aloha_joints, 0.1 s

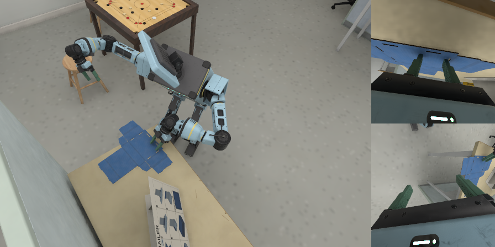R joints 55 98 6 93 129 -107 19, 385 -489 1026, 6 48 -87, 5 87 49, 110. L joints 120 36 -83 124 -127 78 -114, 533 67 868, 59 -26 -77, 41 91 0, 50. Torso joints 281. Base. Camera 1119 544 2251, -50 -23 -83, -48 88 4
[2.100, 0.635, -1.447, 2.173, -2.210, 1.363, -1.998, 0.45, 0.964, 1.702, 0.101, 1.628, 2.258, -1.863, 0.334, 1.00, 0.281, 0.000, 0.000, 0.000]

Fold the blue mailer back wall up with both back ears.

[2.098, 0.628, -1.452, 2.168, -2.206, 1.362, -2.001, 0.45, 1.001, 1.556, 0.050, 1.541, 2.268, -1.859, 0.302, 1.00, 0.281, 0.000, 0.000, 0.000]
